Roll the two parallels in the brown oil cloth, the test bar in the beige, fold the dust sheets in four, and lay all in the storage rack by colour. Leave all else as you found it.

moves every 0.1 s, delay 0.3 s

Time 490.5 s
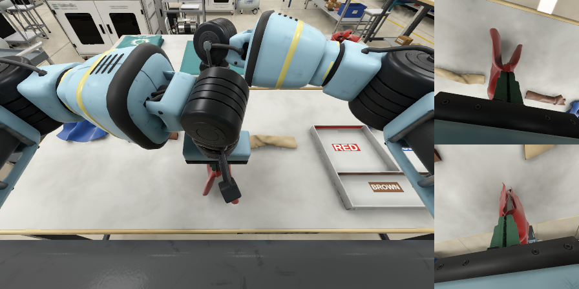C552 R498589329499598482600501500003e567539304 L498588300501598521400501501002e423541304 E500552

hold
R502503501 L503503500
R506507501 L506507500
R511513501 L510513500
R515518501 L514518500
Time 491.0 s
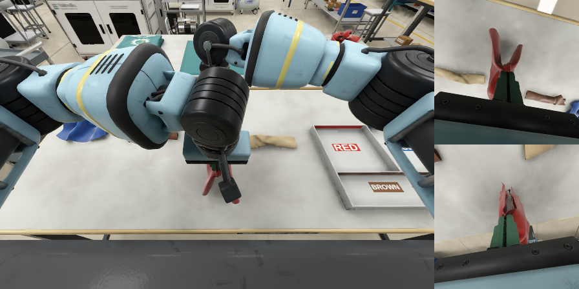C552 R498589329499598482600501500003e567539304 L498588300501598521400501501002e423542304 E500552

R517520501 L516519501
R515519501 L516518501
R511516501 L512514501
R508512500 L508510501
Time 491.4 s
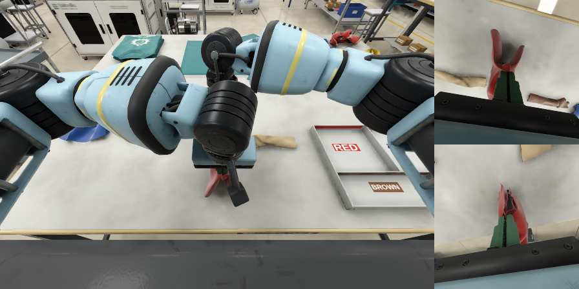C552 R503595330499598482600500500003e572542303 L503594301501598521400501501002e428546304 E500552

R504505500 L503505501
L501502500
hold
hold
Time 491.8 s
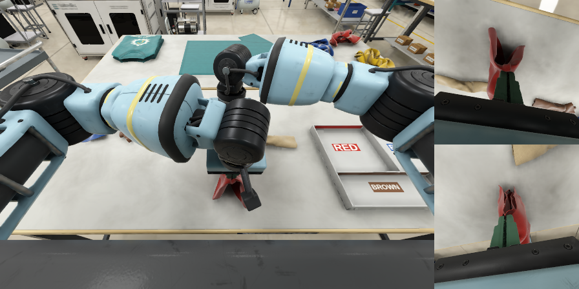C552 R507601330499598482600501500003e576545303 L508600301501598521400501501002e432548305 E500552

hold
hold
B500499500
B500494500
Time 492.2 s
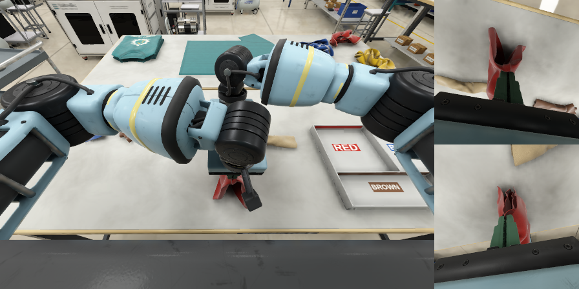C552 R507601330499598482600501500003e576545303 L508600301501598521400501501002e432549305 E500552

B500488500
B500481500
B500475499
B500470499
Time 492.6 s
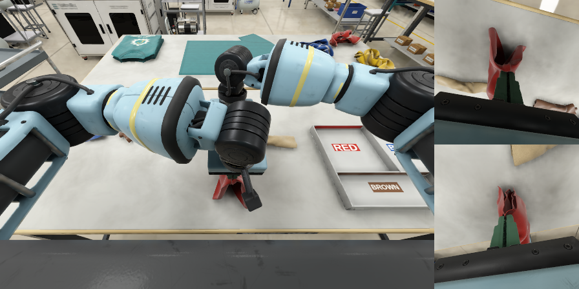C552 R508601330500598482600500500003e577545303 L508600301501598521400501501002e433549305 E500552

B500468499
B500467500
B500467500
B500468499
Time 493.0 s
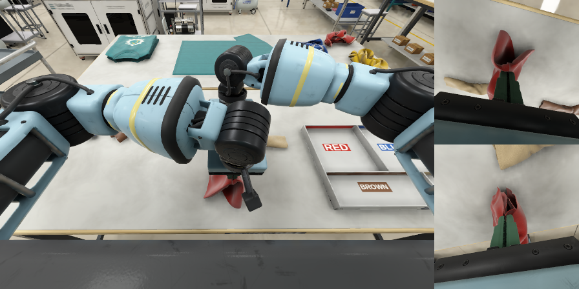C552 R507601330499598482600500500003e578545303 L508600301501598521400501501002e434548305 E500552

B500471499
B500475499
B500480500
B500487500
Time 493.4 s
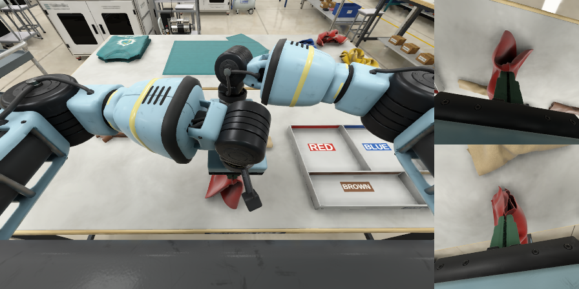C552 R507601330499598482600501500003e577545303 L508600301501598521400501501002e433548305 E500552

B500494500
hold
hold
hold
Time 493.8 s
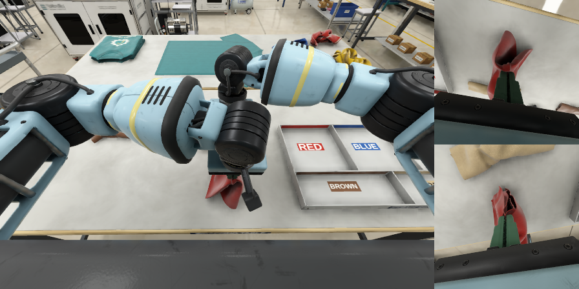C552 R507601330499598482600501500003e575545303 L508600301501598521400500501002e431548305 E500552

hold
R505502500 L504502500
R510504499 L509504499
R516506499 L516507499
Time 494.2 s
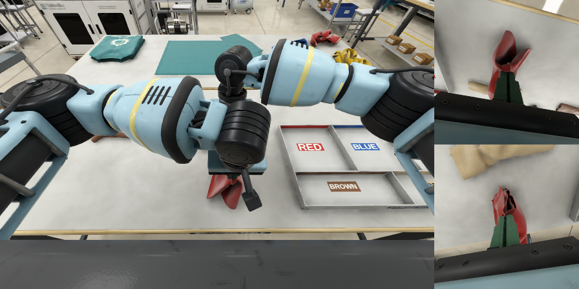C552 R507601330499598482600500500003e576545303 L508600301501598521400501501002e432548305 E500552

R521508499 L521510500
R523510499 L523512500
R523511499 L522513500
R521512498 L521513501
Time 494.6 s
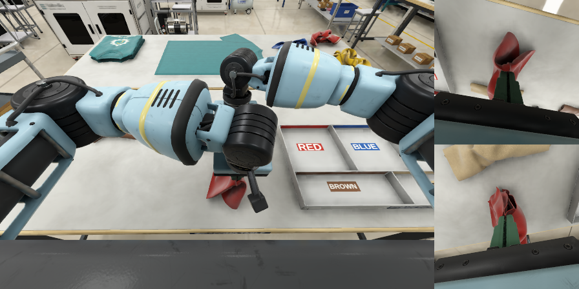C552 R513603330499598483600501500003e582546301 L513602301501598521400501501002e438550304 E500552

R520513498 L521514501
R520515499 L520516500
R519516500 L519517499
R519517500 L518516499
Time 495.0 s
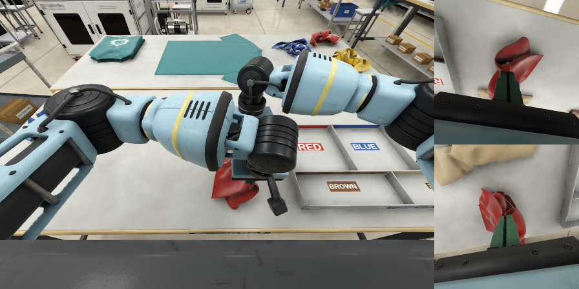C552 R522608329499598482600501500003e590549299 L522608301501598521400500501002e447554303 E500552

R519519500 L518517499e517506495
R518519500 L517518499
R517518501 L517518499
R517519502 L517519500
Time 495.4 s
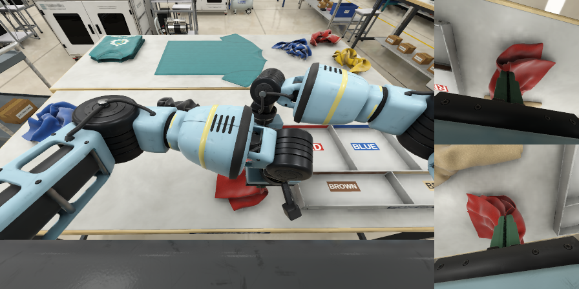C552 R531616329499598482600501500003e596552296 L531615301501598521400501501002e455558301 E500552

R517519503 L517518501
R517519502 L517519500
R516518501 L515518500
R512515499 L511515499
